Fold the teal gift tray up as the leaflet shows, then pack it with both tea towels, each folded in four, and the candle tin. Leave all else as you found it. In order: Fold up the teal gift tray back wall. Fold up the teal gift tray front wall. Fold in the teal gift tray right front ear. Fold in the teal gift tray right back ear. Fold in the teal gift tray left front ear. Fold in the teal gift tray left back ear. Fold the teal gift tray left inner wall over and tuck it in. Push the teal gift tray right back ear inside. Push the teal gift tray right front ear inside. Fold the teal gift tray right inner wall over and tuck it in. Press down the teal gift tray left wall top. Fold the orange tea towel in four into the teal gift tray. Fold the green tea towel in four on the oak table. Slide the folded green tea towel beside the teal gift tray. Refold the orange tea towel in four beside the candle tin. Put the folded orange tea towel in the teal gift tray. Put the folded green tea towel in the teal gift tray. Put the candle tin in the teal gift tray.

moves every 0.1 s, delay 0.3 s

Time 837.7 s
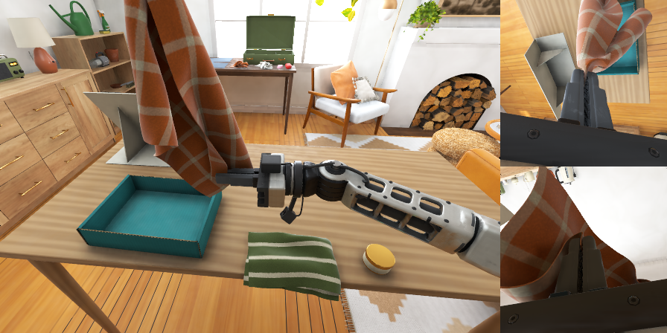C535 R487569333401506512488500401002e596566280 L474483324502593536445531423002e426472266 E506536

R518500498499499491500 L496505497498500500500
R518499498499499491500 L496506498498500500500
R519499498499499491500 L495506498497500500500
R520499497499499490500e512474496 L496507498
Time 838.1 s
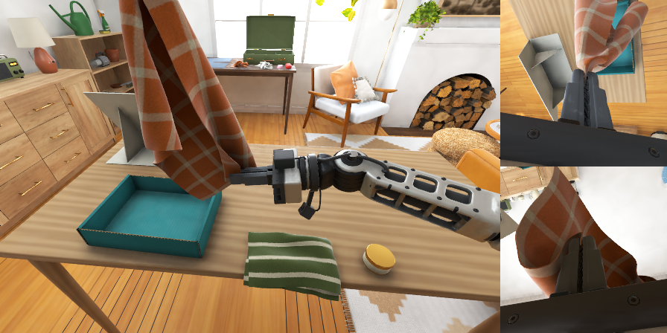C535 R494569332402517511489500401002e602558279 L472485323502594533444529422002e425473266 E506536

R521498497500499490500 L496508498498500500500
R521497497500499490500 L496508497497500500500
R520497497499499490500 L496508498497500500500
R519497497499499490500 L497508498497500501500
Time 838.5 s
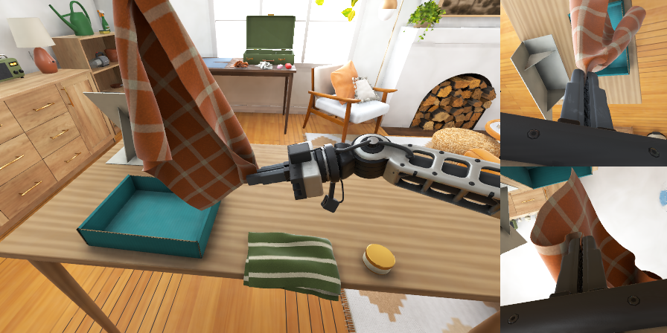C535 R503569331405531509490500400002e607548277 L471488322502595530444526421002e422474267 E506536

R519497498499500490500 L497509498e496501498
R517496498499500491500 L497509498498500500500
R516496497499499491500 L497508498498500500500
R516496497499499492500 L497508499498500500500
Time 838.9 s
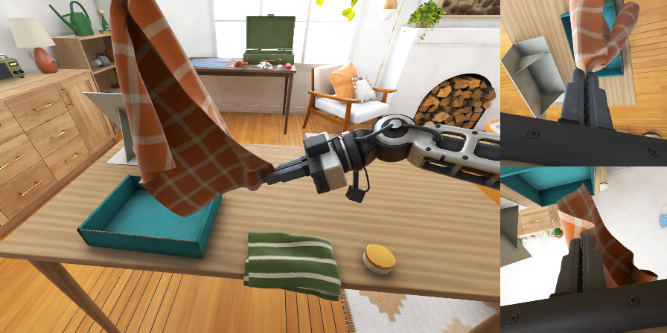C535 R512567330411545508491501400002e611539275 L469492321501597526444522420002e420475267 E506536

R515496497499499492500 L498508498498500500500
R513496497499499493500 L498507498498500500500
R511496498499499494500 L499506499498500500500
R510497499500499495500 L499506499
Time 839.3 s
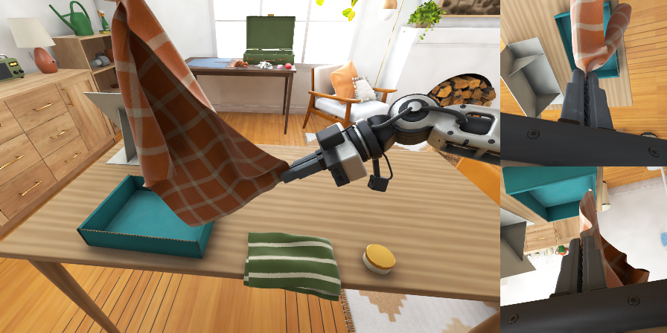C535 R519566329417556507492500400002e613533272 L468496320501597523444520420002e418476267 E506536

R508498500500500495500 L499505499499500501500
R504499499
R501499500
hold
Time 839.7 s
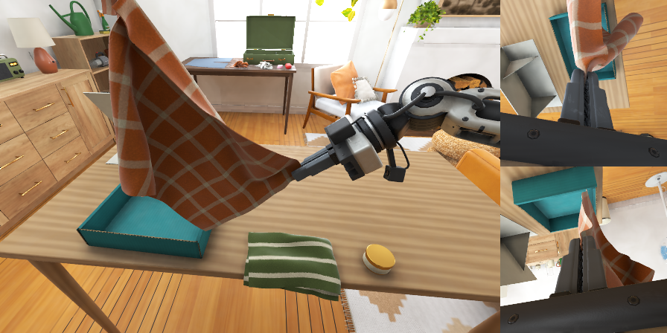C535 R524564328423563506493500400002e614529271 L467498319501598521444518419002e416477268 E506536

hold
hold
hold
hold
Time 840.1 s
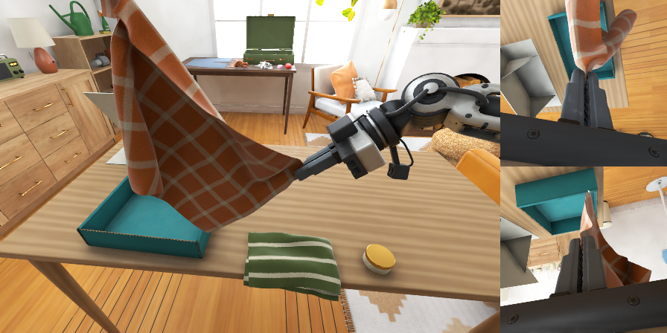C535 R524564328424564506493500400002e614528271 L467499319501598521444518419002e416477268 E506536

hold
hold
hold
hold
